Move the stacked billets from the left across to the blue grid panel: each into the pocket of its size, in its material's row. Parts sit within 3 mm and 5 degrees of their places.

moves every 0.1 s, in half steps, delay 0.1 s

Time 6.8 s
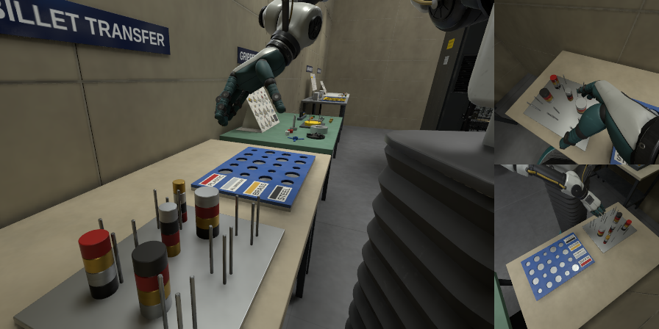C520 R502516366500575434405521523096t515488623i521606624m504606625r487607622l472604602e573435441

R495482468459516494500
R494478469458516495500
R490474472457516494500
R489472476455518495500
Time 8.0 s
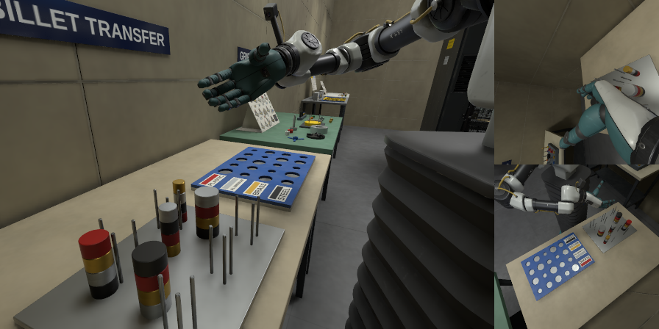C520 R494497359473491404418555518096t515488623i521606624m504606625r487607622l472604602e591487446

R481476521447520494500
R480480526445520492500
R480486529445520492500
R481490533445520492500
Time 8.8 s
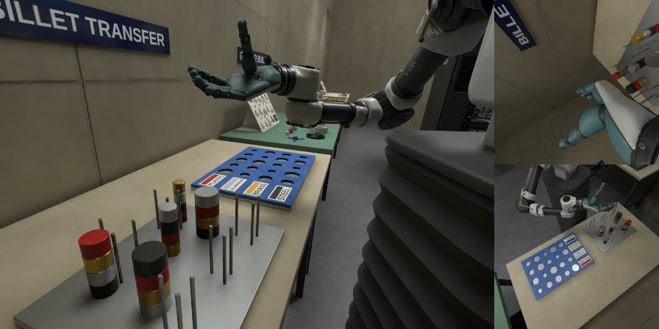C520 R487491375447435445426567492096t515488623i521606624m504606625r487607622l472604602e604524424

R487524538441518490500
R490532536441518490500
R492538535443518489500
R487548538439520487500
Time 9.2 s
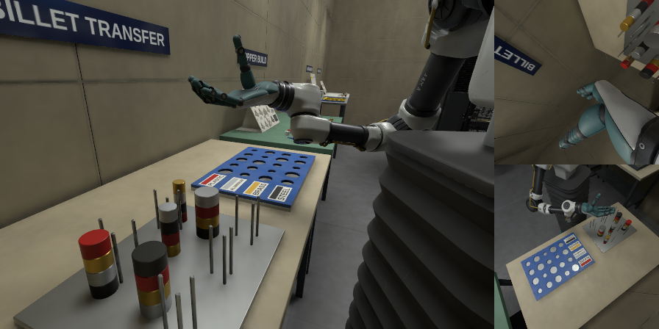C520 R485497385438424481429565474096t515488623i521606624m504606625r487607622l472604602e609537405

R467558552434524478500
R444566565435526467500
R428562567445522460500
R428556560456518458500
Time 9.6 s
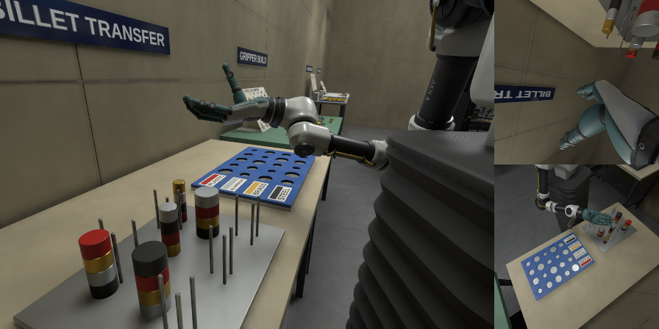C520 R476510399425437523435563458096t515488623i521606624m504606625r487607622l472604602e604544393

R434552545465512456500
R443548538469510455500
R451542529471506454500
R458540521471504454500
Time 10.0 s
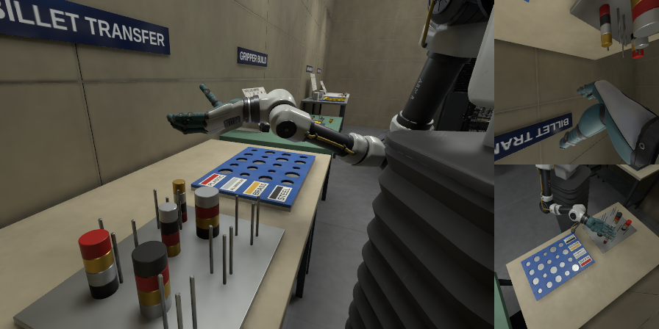C520 R463522409414469539451569447096t515488623i521606624m504606625r487607622l472604602e591543396

R466538512474500454500
R474536503475498453500
R482530497477496455500
R488528492477494455500
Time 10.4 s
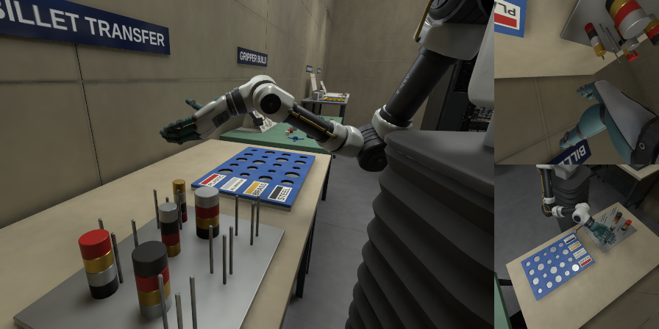C520 R458531410409503541473570434096t515488623i521606624m504606625r487607622l472604602e579540401

R493528488477494455500
R496528482475496453500
R497534474469500451500
R494538461462504449500
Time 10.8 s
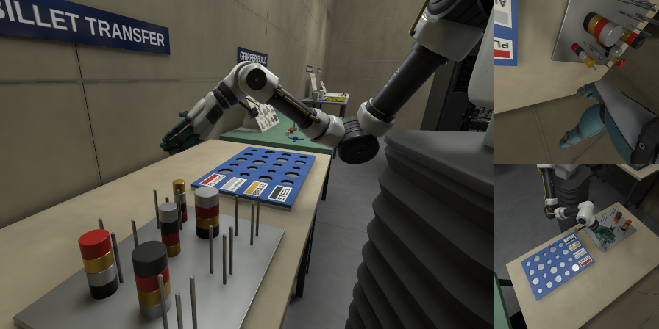C520 R457539407414538535496562421096t515488623i521606624m504606625r487607622l472604602e567537403

R490542446456508445500
R490536429454508445500
R492528417455506446500
R495514410459504448500
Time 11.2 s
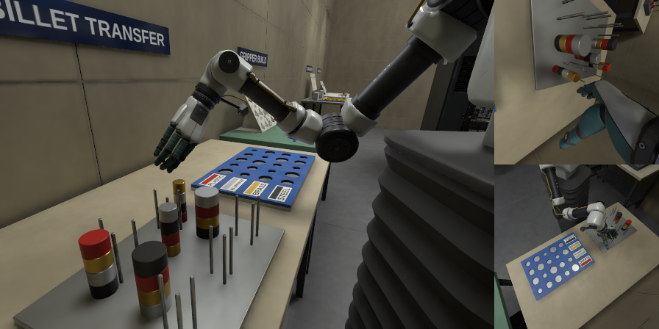C520 R456548394437575520509534406096t515488623i521606624m504606625r487607622l472604602e551534394

R495502410465502453500
R490492411471504457500
R486486412476506463500
R480482414481508469500
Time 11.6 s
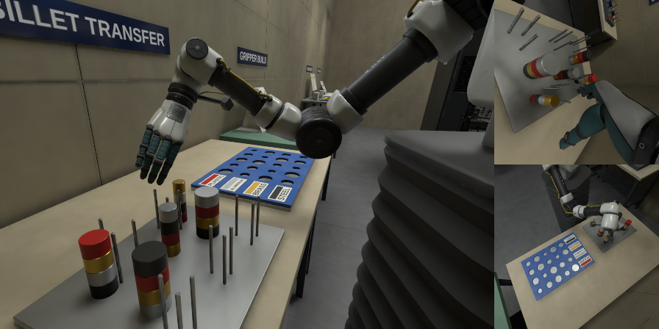C520 R454549376462593504513509401096t515488623i521606624m504606625r487607622l472604602e538528383

R477482416487510474500
R475482420490512477500
R475482420492512481500
R476480425495512484500
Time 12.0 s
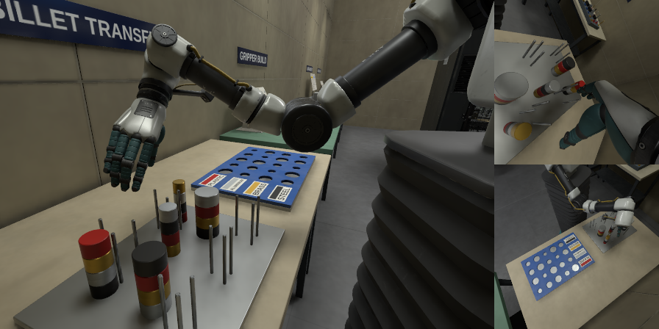C520 R450547362477597498507500400096t515488623i521606624m504606625r487607622l472604602e531523375

R479480425498510484500
R484478428499508486500
R488480430500508487500
R490478436500508490500
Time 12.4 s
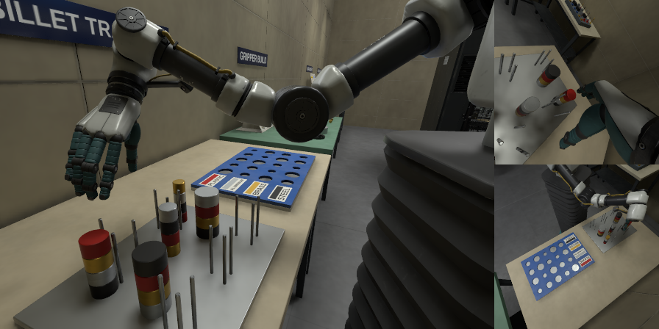C520 R446543346489599498500498400096t515488623i521606624m504606625r487607622l472604602e523514362

R494480441500506490500
R496480447501504492500
R499482450501502492500
R499482457502504493500
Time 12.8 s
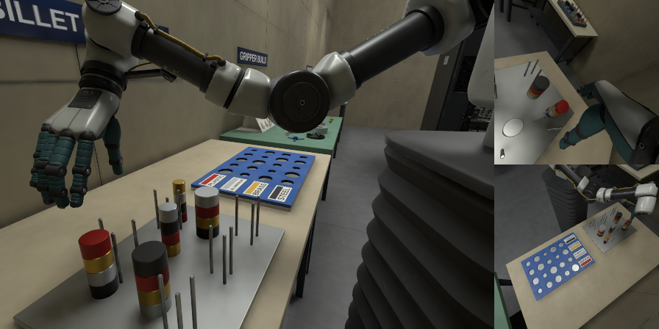C520 R444540336494600498497498400096t515488623i521606624m504606625r487607622l472604602e521511357

R500484462502502493500
R501488469502502496500
R502488473502502496500
R504490479
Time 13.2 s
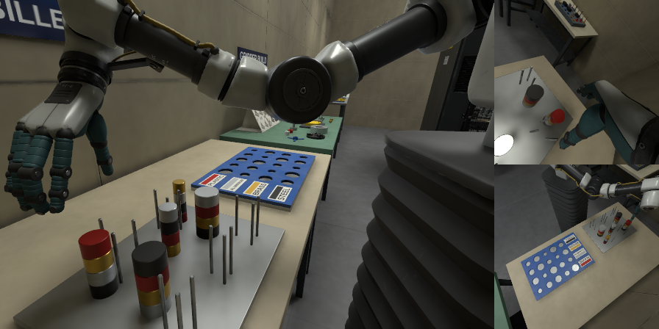C520 R444538329499600499495499400096t515488623i521606624m504606625r487607622l472604602e519506351

R503492485
hold
R502496496
hold
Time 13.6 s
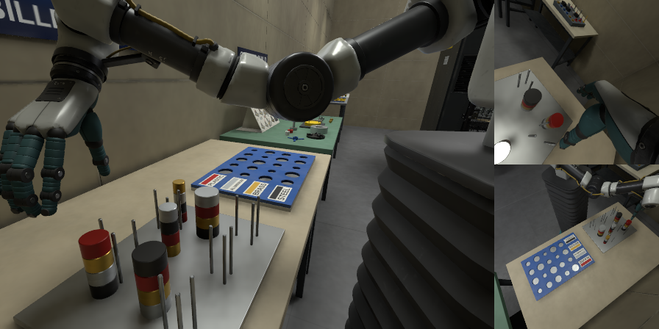C520 R444537327500600500495500400096t515488623i521606624m504606625r487607622l472604602e519505350

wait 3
R503496498
R505494496
hold
R505496496
hold
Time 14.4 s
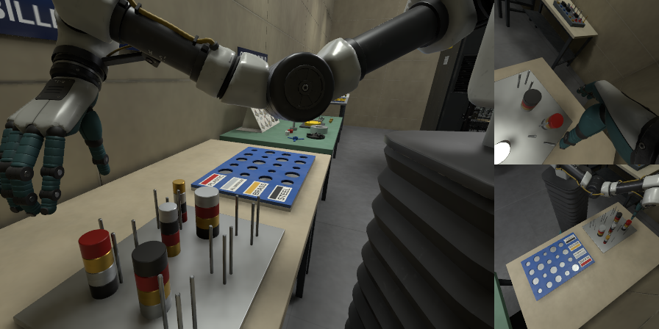C520 R444537327500600500495500400096t515488623i521606624m504606625r487607622l472604602e519505350

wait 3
Ri501500500r500492501l500499501
Ri502500500m501500500r500462496l502480507
Rm502500500r502437471l505448499
Ri502500500r502445450l507437472
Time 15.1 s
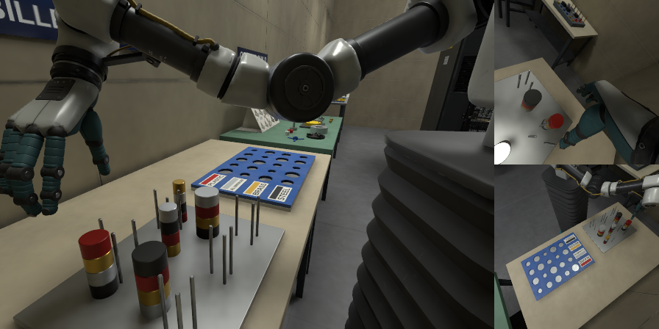C520 R445537327500600500495500400096t515488623i523605624m505606625r487568617l473582609e519506350

Rr502471451l505457452
Rr501494471
Rl500500480
Rr501501497
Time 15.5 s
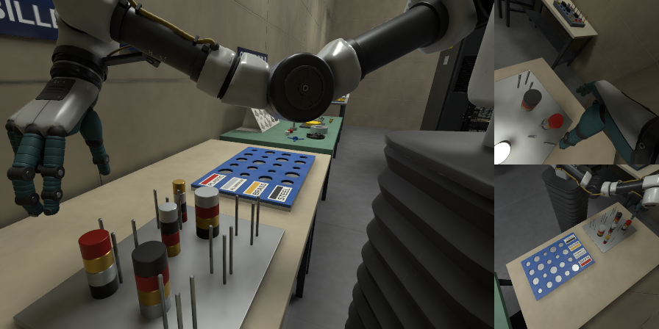C520 R445537327500600500495500400096t515488623i524605624m506606625r490540568l478539562e519506350

R502500499t500511501i500485501m500488500r500501498
R503508500t500512501
R503514500t500513501i500487500m500488500
R504516502t500512500i500490500m500488500
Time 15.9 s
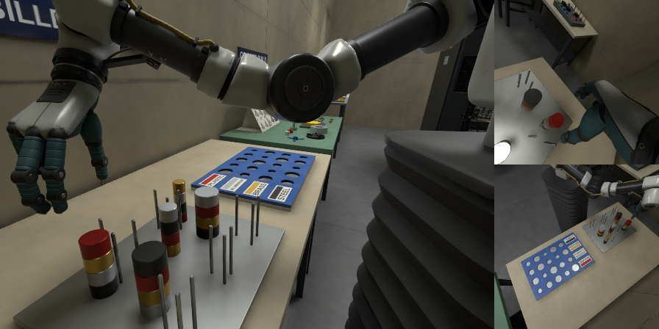C520 R445539327500600500495500400078t515499624i524590625m506595625r490540566l478539560e520506350

R503516500t500512500i500495500m500488500
R503516500t500505500i500495500m500494500
R503516500t500504500i500497500m500495500
R503516500t500504500i500497500l501500499
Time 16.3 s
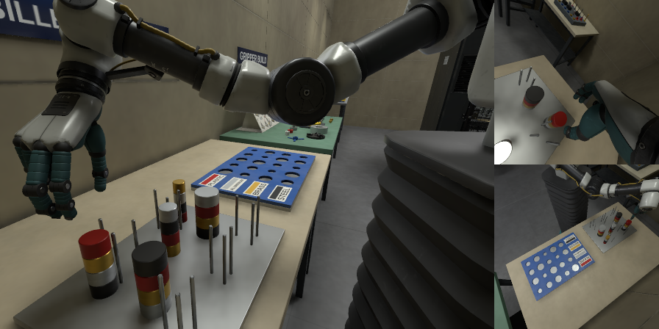C520 R445542328500600500495500400061t515509624i524584625m506585625r490540566l478539560e520507350

R503518500t501515499i499493500m500493499r500500498l501501498
R503516500t500505500i500497500m500497500r500499500l500500499
R503516500t500498500i500501500m501501500r500500501
R503516500l500500501
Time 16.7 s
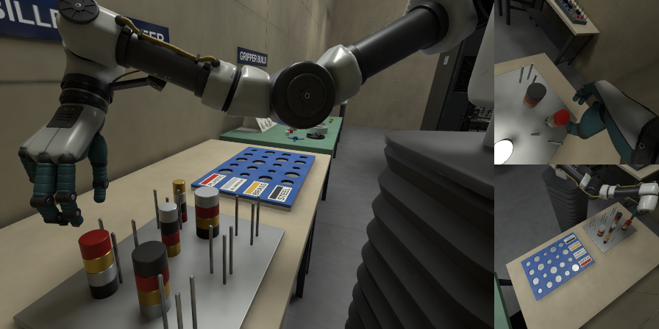C520 R445546328500600500495500400049t515516624i523580625m506580625r490540565l478539559e521508351

R503518500
R503516500m500501500
R503516500
R503516500
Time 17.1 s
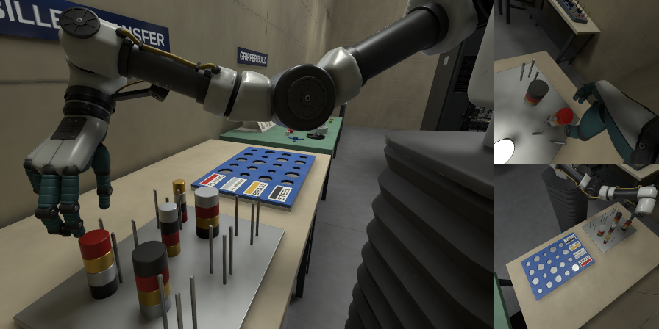C520 R445550329500600500495500400056t515512624i524582625m507582625r490540566l479539560e521509351

R503516500
R503514500
R502512499
R503508498
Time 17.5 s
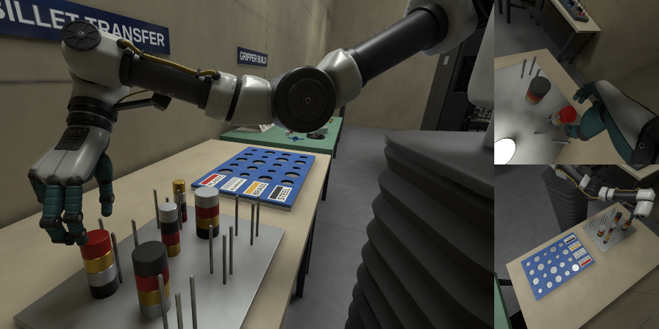C520 R445553329500600500495500400056t515512624i524582625m507582625r490540566l479539560e521510352

hold
R503498498
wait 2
R500510497t500512500i500488500m500488500
R499522498
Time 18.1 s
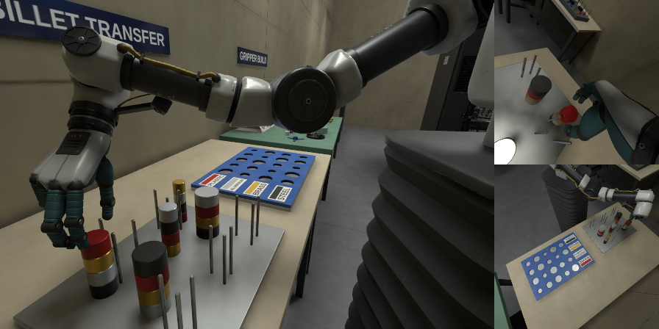C520 R445555329500600500495500400056t515512624i524582625m507582625r490540566l479539560e521510352

R500524500t500512500i500488500m500488500
R502516499t500504499i500497499m500498499r500500499
Rt501518495i499491497m499492497r500500498l500500498
Rt503534488i498483495m499485494r500500497
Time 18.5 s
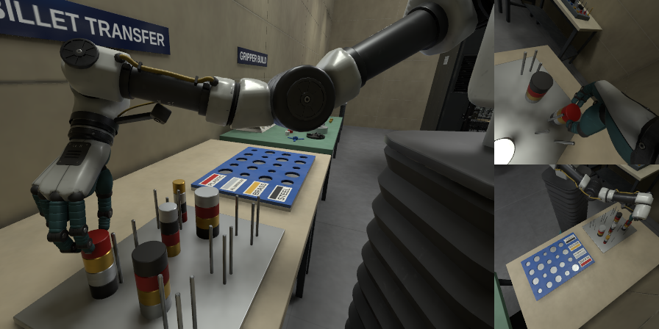C520 R444559329500600500495500400035t515521624i524572625m507572625r490540566l479539560e521509352

R502500499t505543481i497478493m499480492r500500497l501500497
Rt505541482r500500497
Rt505542482i497477493m500479492r500500497l501501498
R503496498r500500497l501501498
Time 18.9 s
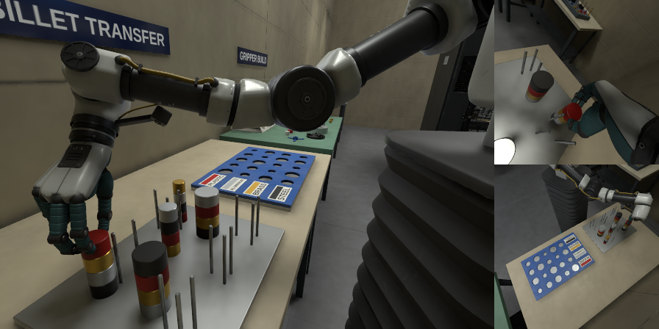C520 R444559329500600500495500400031t515525624i524571625m506571624r490540562l479539556e521509352

R503478498t505539483i498478493r500500497l500501498
R503456500t504536485i497480494m499482493l500500498
R504438515500506500500t504532488i497483495m499484494r500501497l500500498
R506440533500512500500t503528490i497485496m499486495l500501498
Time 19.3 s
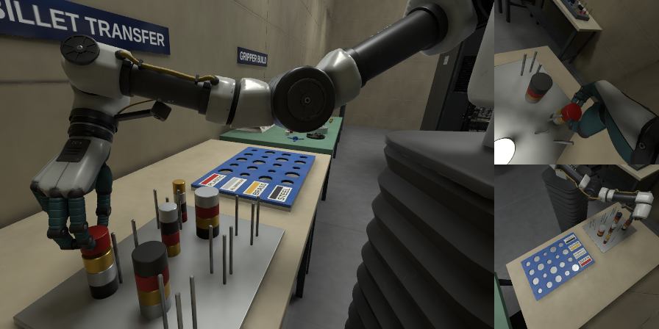C520 R444554329500600500494500400031t515524624i524570625m506570625r490540560l479540554e521510352

R511456568502524499500t503526492m500487496r500501498l500501498
R512472595502532499500t503525492i498486497r500501498
R514486611500538500500m500488496l500501499
R517492614500538500500t502524493r500501499
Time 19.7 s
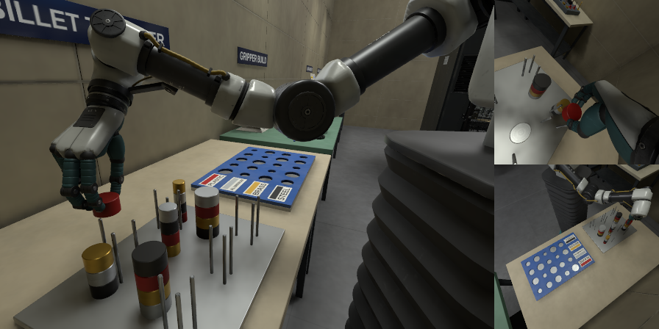C520 R446547344500600500477500403032t516524624i524571625m506570625r490542557l478541552e525517362

R520494615500540500500t501525493r499501499
R521494613500540500500
R522494611500538500500t502526492
R524496611500538500500
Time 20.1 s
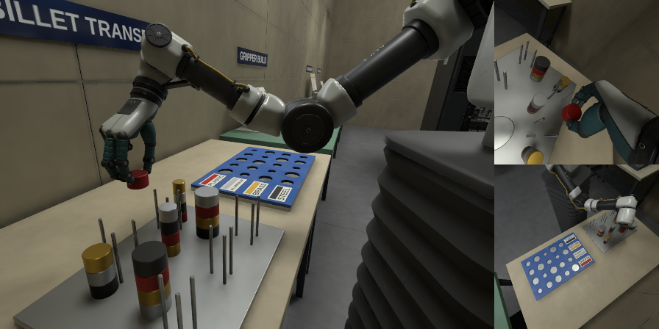C520 R450546367500600500452500412032t515523624i523571625m506570625r490542556l478542551e533525378

R524498611500540500500
R527502611500540500500t502528491i498485496m500487496r500501500
R527508611502538499500
R529514610502538499500
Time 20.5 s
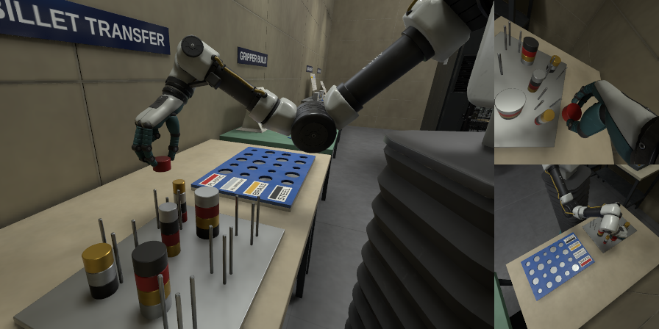C520 R455547390500600500430500429032t515523624i523571625m506570625r490543556l478542551e543527395

R529516607500540500500
R532516608500540500500
R536516609500540500500
R538514608500538500500
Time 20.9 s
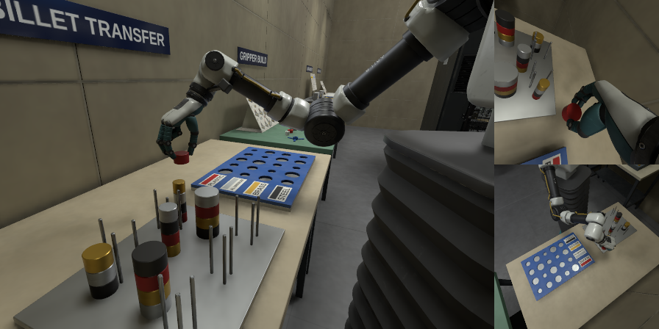C520 R461551412500600500414500450032t515523624i523571625m506570625r490543556l478542551e556526411

R538516608501540502500
R538516605501540502500
R539516604500538500500
R541514606502538499500t501527491
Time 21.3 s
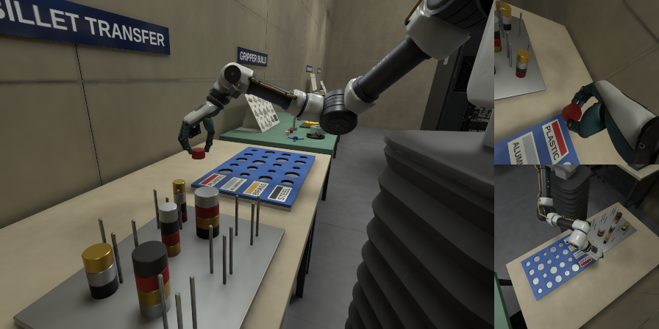C520 R468554433500600500403500475032t515523624i523571625m506570625r490543556l478542551e569520425

R543516606502540499500
R545516605501540502500
R545516605501540502500
R547516603500540500500
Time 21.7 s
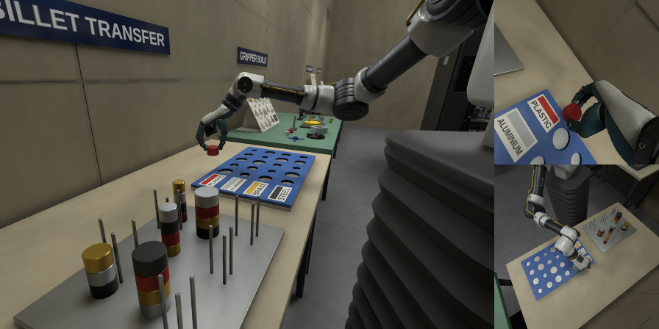C520 R477558455500600500400500502032t515524624i523571625m506570625r490543556l478542551e579511434

R547516601500538500500
R550516601502538499500
R551514600502538499500
R553514601502540499500
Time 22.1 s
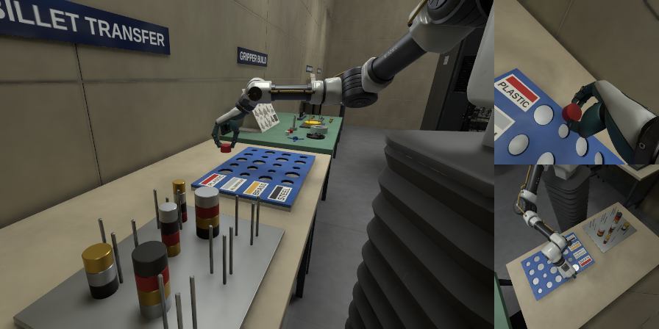C520 R486562475500600499404500528032t515524624i523571625m506570625r490543556l478542551e584505439

R554516600501540502500
R556518599501540502500
R556520596502538499500
R554522593502536499500
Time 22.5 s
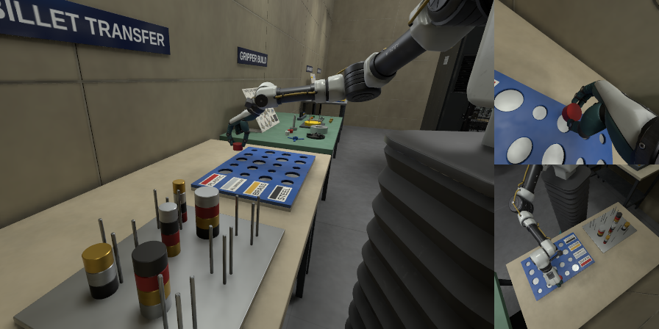C520 R497566496499600499415500553032t515524624i523571625m506570625r490543556l478542551e584503440

R546528574502530499500
R535532554502522499500
R519526523502512499500
R507520505
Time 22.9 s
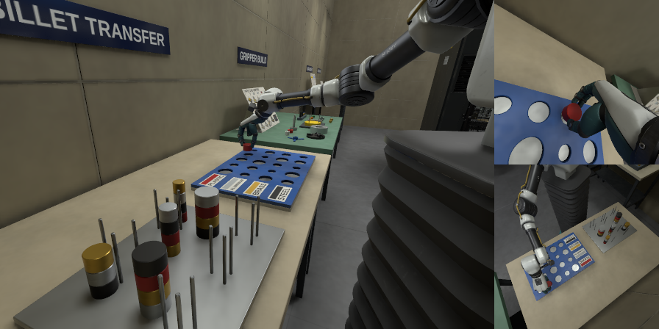C520 R505572510500600499426501568032t515524624i523571625m506570625r490543556l478542551e578507437

R501510494
R501504494
hold
hold
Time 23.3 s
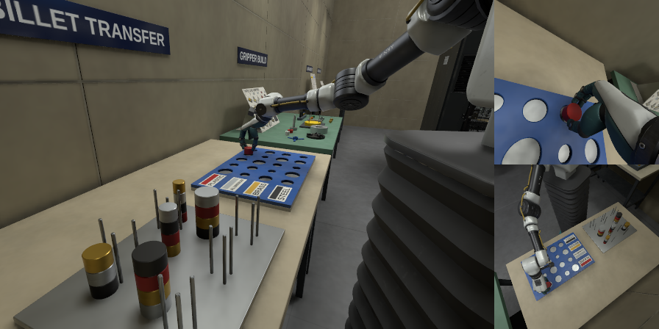C520 R505575511500600500427501568032t515524624i523571625m506570625r490543556l478542551e577508436

hold
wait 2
R502494493
R501492492
hold
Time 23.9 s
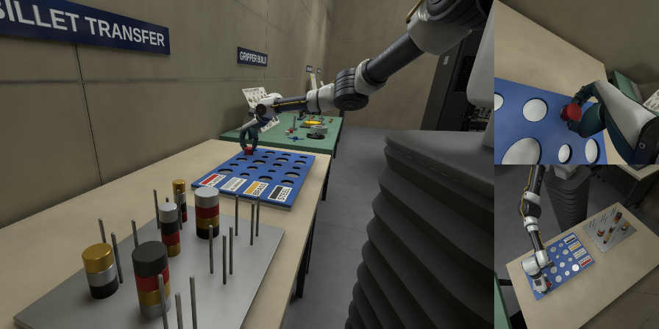C520 R505575510500600500427500568032t515524624i523571625m506570625r490543556l478542551e577508436

hold
hold
R500496497
R500498497
R500502497
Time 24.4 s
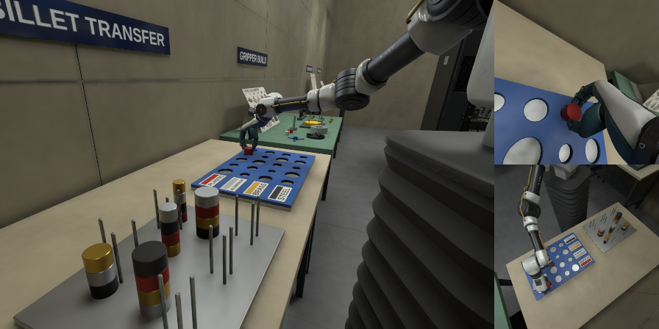C520 R505575510500600500427500568032t515524624i523571625m506570625r490543556l478542551e577509436

R502504496
R502506496
R502508496
R502508496
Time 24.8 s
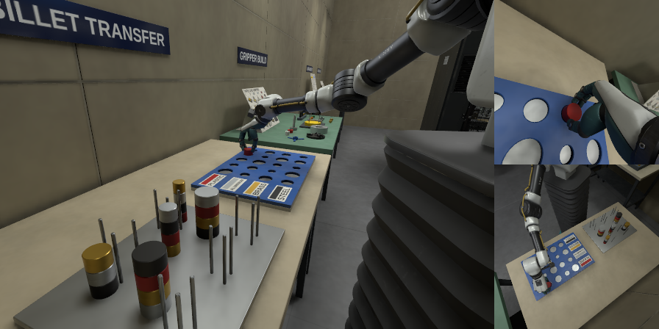C520 R505577511500600500427501568032t515524624i523571625m506570625r490543556l478542551e575510435

R502504496
R502502496
hold
hold
